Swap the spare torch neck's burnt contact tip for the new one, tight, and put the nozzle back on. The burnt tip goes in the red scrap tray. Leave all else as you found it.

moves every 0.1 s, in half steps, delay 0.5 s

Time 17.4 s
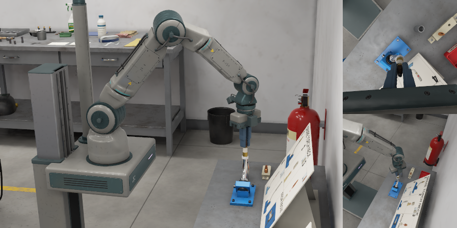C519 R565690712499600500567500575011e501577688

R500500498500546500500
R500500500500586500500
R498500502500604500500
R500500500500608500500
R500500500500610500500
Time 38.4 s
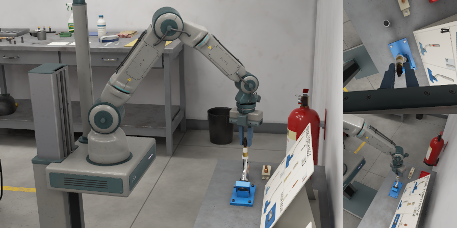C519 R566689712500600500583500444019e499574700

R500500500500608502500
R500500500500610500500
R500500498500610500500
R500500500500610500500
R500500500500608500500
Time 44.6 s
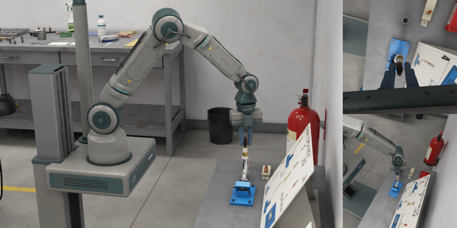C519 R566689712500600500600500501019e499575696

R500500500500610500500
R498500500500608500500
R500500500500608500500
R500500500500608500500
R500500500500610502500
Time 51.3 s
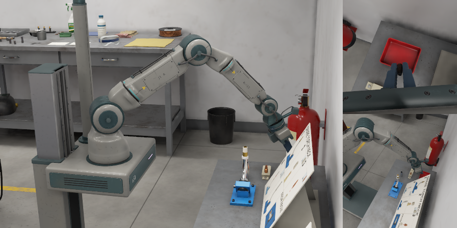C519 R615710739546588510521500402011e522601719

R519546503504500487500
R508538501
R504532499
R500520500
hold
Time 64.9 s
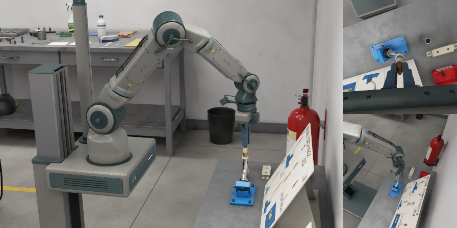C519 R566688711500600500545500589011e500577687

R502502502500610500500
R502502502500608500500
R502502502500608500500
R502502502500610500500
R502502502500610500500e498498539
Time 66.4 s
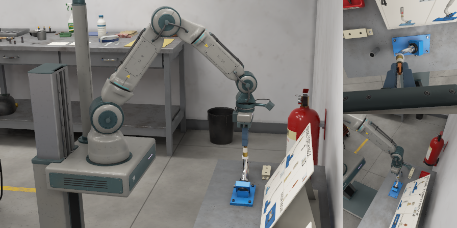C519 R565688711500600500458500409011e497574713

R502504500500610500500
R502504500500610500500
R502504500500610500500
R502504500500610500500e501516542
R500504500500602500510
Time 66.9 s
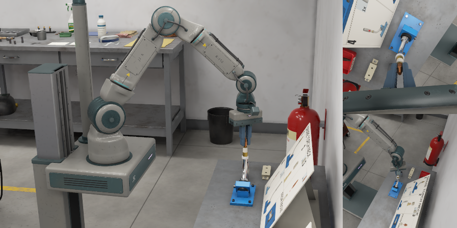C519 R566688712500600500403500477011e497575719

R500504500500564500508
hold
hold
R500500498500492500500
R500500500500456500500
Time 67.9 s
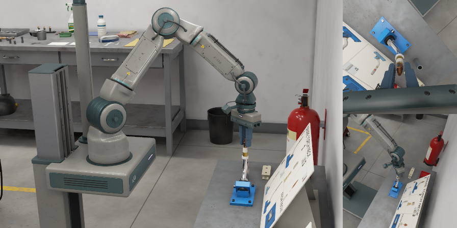C519 R566689712500600500439500579019e497579732

R500498500500392500500
R500498500500392500500
R500500500500390500500
R500500500500390500500
R500500500500392500500
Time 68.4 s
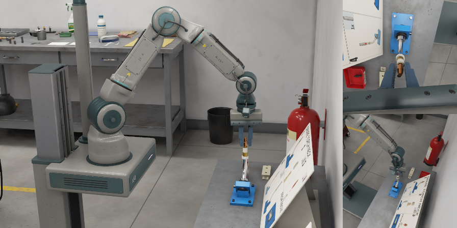C519 R566689711500600500400500494019e497576723

R500498500500392500500
R500500498500390500500
R500500498500390500500
R500500500500392500500
R500500500500392500500
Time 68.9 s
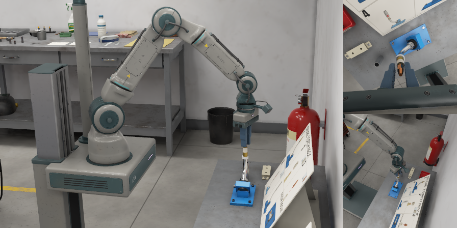C519 R566689712500600500451500413019e498575714

R500500500500390500500
R500500498500390500500
R500500500500392500500e502502475
R498500500500392500500
R500498500500390500500
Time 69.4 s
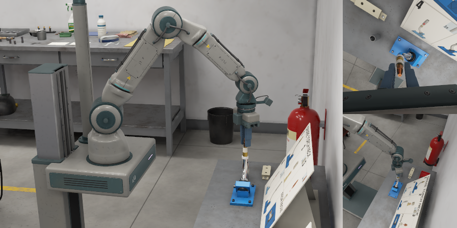C519 R566689712500600500547500412019e498574706

R500498498500390500500
R500500500500390500500
R500500500500392500500
R500500500500392500500
R500500498500398500500
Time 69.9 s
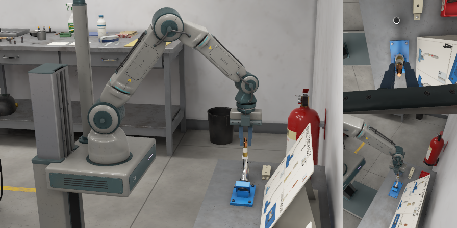C519 R566689712500600500600500493019e499575698

R500500500500436498500
R500500500500476500500
hold
R500500500502500500481
hold
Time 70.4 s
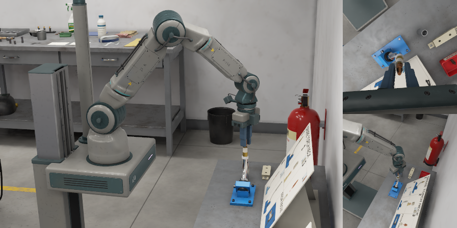C519 R566689711500600500559500580019e500576689

hold
hold
hold
hold
R500500500500546500500
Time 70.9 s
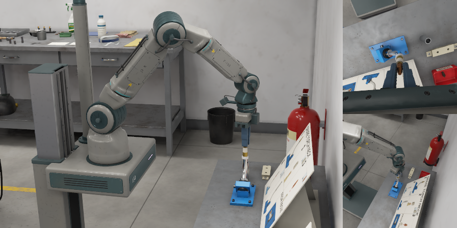C519 R566689711500600500542500591011e500577686

R500500500500590500500
R500500502500608500500
R500500502500608500500
R500500502500610500500
R500500502500610500500
R502500502500610500500
R502500502500608500500
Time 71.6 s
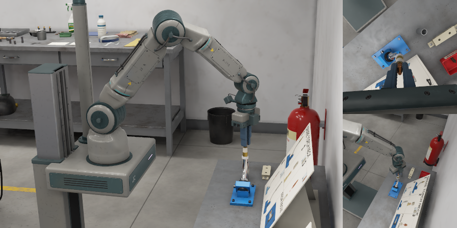C519 R566689711500600500576500565011e500576689

R503500504502608500500
R503500504502610500500
R505500503500610500500e498500539
R505500503500610500500
R504500501502608500500
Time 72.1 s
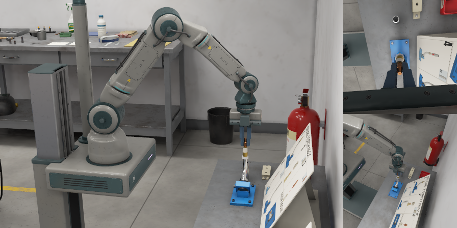C519 R566689711500600500596500471011e499574698

R504502501502608500500
R504502501500610500500
R504502501500610500500
R504502501500610500500
R504502501500610500500
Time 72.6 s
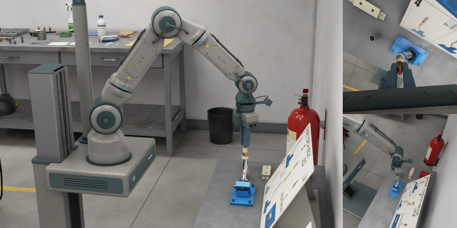C519 R565689711500600500526500404011e498574707

R504502499500610500500
R504502499500608500500
R504502499500608500500
R502502500500610500500
R502502500500610500500e501512540
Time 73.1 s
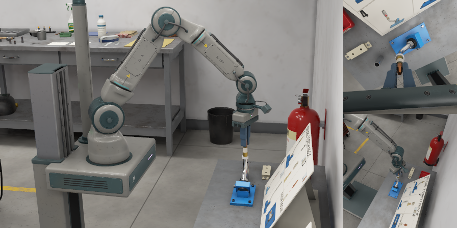C519 R566689712500600500433500426011e497575714

R502502500500610500500
R502502500500608500500
R500502500500602500510
R500502500500564500508
R500502498500516500500
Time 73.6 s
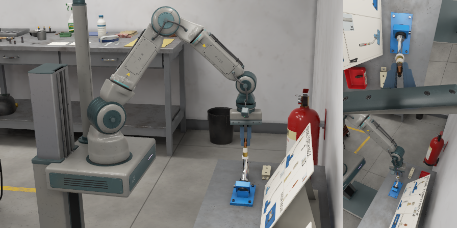C519 R566689712500600500402500518011e497576723

R500500498500460500500
R500500498500416500500
R500500500500394500500
R500498500500390500500
R500498500500390500500
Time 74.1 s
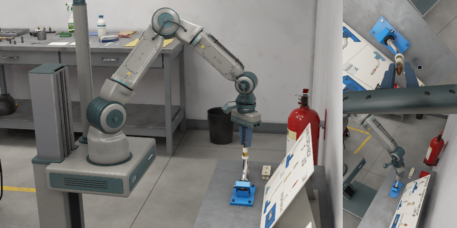C519 R566689712500600500442500582019e497579732

R500500498500390500500
R500500500500390500500
R500500500500390500500
R500500500500392500500
R500498498500392500500
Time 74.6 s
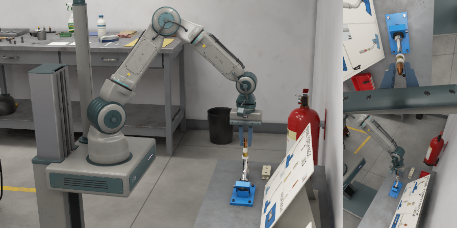C519 R566689712500600500401500515019e497577725

R500498498500390500500
R500500500500390500500
R500500500500392500500
R500500500500392500500
R500500500500390500500
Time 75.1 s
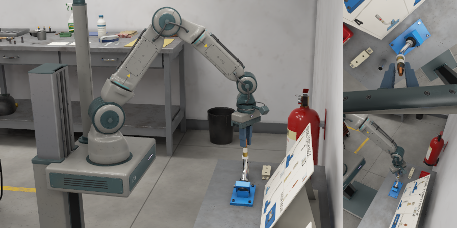C519 R566689712500600500435500424019e498575716

R500500500500390500500
R500500500500392500500e502500475
R498500498500392500500
R498500500500390500500
R500500498500390500500
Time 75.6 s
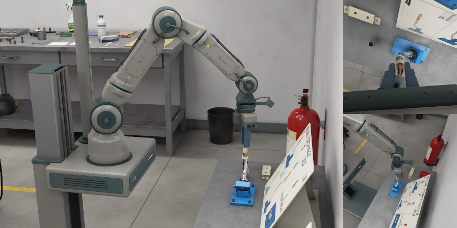C519 R566689711500600500529500404019e498574707

R500500498500392500500
R500498500500392500500
R500498500500390500500
R502500500500390500500
R500500500500392500500
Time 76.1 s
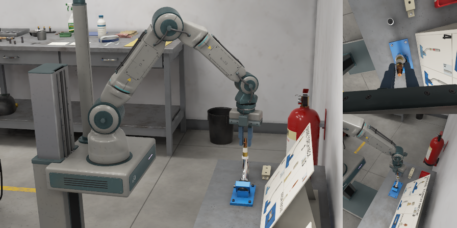C519 R566689712500600500596500474019e499574700

R500500500500398500500
R500500500500436498500
R500500500500476498500
hold
R500500500500500500481
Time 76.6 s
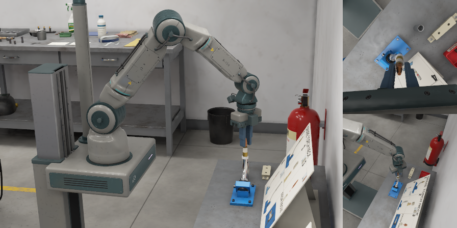C519 R566689711500600500574500567019e500576691

hold
hold
hold
hold
hold
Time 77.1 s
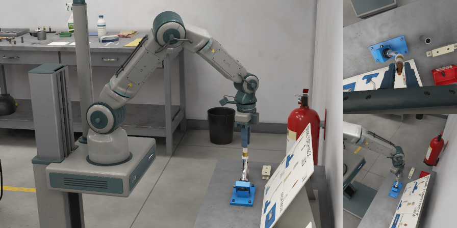C519 R566689712500600500542500591019e500577686

R500500500502546500500
R500500500502590500500
R500500502500608502500
R500500502500608502500
R500500502500610500500
R502500502500610500500
R502500502500608500500
R502500502500608500500e496496539
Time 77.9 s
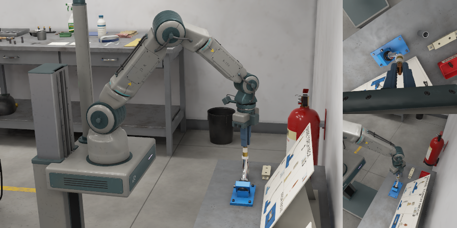C519 R566689711500600500569500572011e500576689

R502502502500610500500
R502502502500610500500
R502502502500610500500
R504502501500610500500
R504502501500610500500
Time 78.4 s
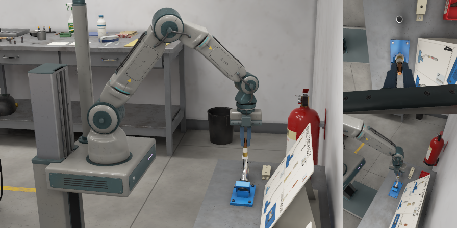C519 R566689711500600500598500481011e499575697

R504502501500608500500
R504502501500608500500
R504502501500610500500
R504502501500610500500
R504502501500610500500
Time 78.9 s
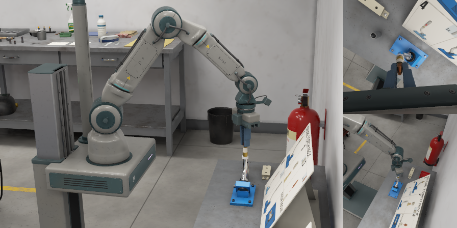C519 R566689711500600500536500407011e498574706

R504502499500610500500
R504502499500608500500
R502502500500608500500
R502502500500610500500
R502502500500610500500e501512542
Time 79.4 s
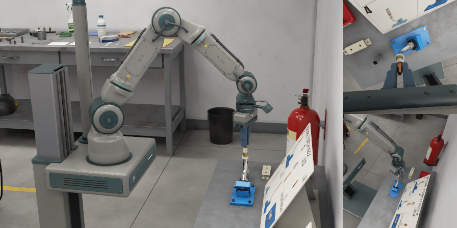C519 R566689711500600500440500420011e498575714

R502504500500610500500
R502504500500610500500
R502504500500602500510
R500504500500564500508
R500502500500516500500
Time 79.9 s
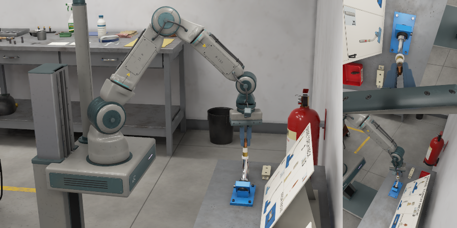C519 R566689712500600500400500507011e497576723

R500498498500458500500
R500498498500414500500
R500500500500394500500
R500500500500390500500
R500498500500390500500
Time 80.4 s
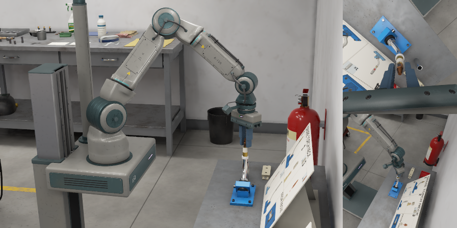C519 R566689712500600500442500581019e497579732

R500500498500392500500
R500500500500392500500
R500500500500390500500
R500498500500390500500
R500498498500392500500
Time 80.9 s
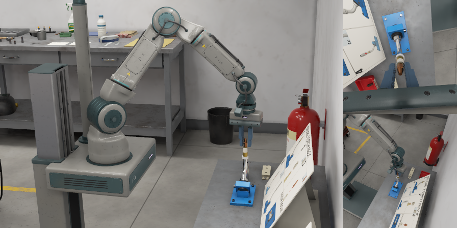C519 R566689712500600500403500524019e497577725

R500500500500392500500
R500500500500390500500
R500500500500390500500
R498500498500392500500
R498500500500392500500
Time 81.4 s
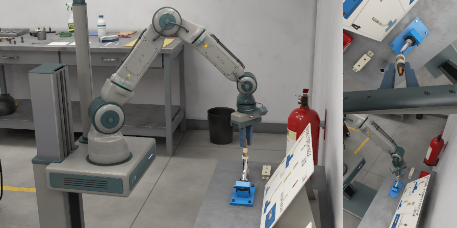C519 R566689711500600500428500431019e498575716

R500500500500390500500
R500500500500390500500
R500500498500392500500
R500500500500392500500e502502475
R500500500500390500500
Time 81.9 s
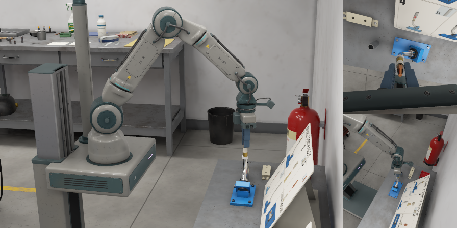C519 R566689711500600500519500402019e498574707

R500498500500390500500
R500498498500392500500
R500500498500392500500
R500500500500390500500
R500500500500390500500
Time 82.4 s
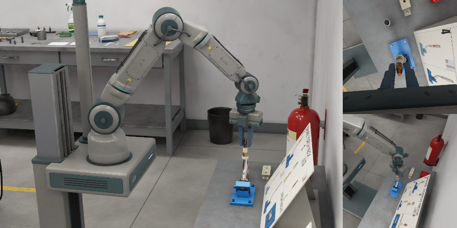C519 R566689712500600500596500473019e499575698

R500500500500398500500
R500500500500436500500
hold
hold
R500500500502500500481
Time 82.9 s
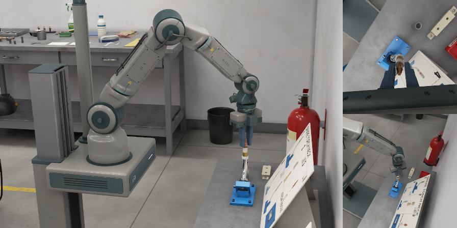C519 R566689711500600500580500560019e500576691

hold
hold
hold
hold
hold
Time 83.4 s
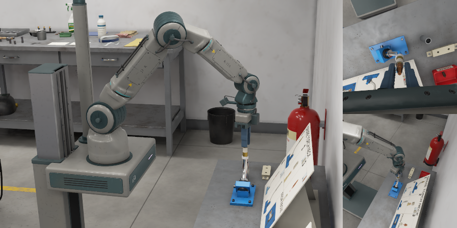C519 R566689711500600500543500590019e501577686

R500500500500544500500
R500500500500590500500
R500500502500608500500
R500500502500608500500
R500500502500610500500
R500500502500610500500
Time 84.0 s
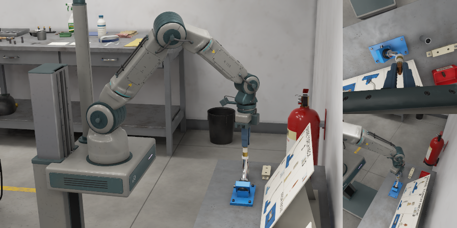C519 R566689711500600500543500590011e501577686

R502500502500610500500
R502500502500608500500
R502500502500608500500
R502500502500610500500
R502500502500610500500e498500539
